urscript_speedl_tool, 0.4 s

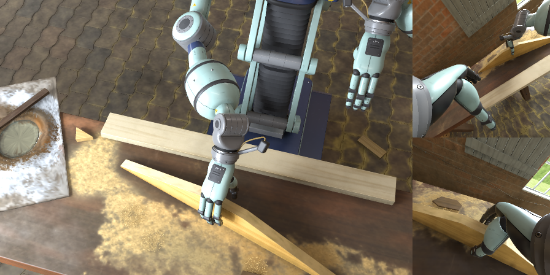R 49 1086 519, 17 98 -11, -52 0 -85, 64, tips 15 7 125, 21 87 125, 4 86 125, -12 87 122. L 353 895 747, 0 100 0, 26 0 96, 96, tips 15 12 123, 21 -106 124, 4 -106 125, -13 -107 122. Camera 1163, 0 83 56, 100 0 0

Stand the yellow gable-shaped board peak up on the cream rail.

speedl(in_tool([0.001, -0.003, -0.001, 0.00, 0.00, 0.00]), a=5) # right
rq_move(84) # right
set_thumb([0.000, 0.000, 0.000]) # right
set_index([0.000, 0.000, 0.000]) # right
set_middle([0.000, 0.000, 0.000]) # right
set_ring([0.000, 0.000, 0.000]) # right
speedl(in_tool([0.000, 0.000, 0.000, 0.00, 0.00, 0.00]), a=5) # left
rq_move(0) # left
set_thumb([0.000, 0.000, 0.000]) # left
set_index([0.000, 0.000, 0.000]) # left
set_middle([0.000, 0.000, 0.000]) # left
set_ring([0.000, 0.000, 0.000]) # left
